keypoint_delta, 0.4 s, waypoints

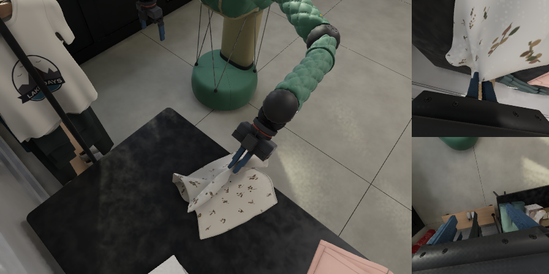R -221 740 1038, 0 100 0, 74 0 -68, 110. L 92 681 347, -51 73 -45, 72 7 -70, 8. Camera 1680, 1 84 55, 100 -2 0

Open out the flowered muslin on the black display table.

R500500500500500500500500500 L465372522534494475533497460
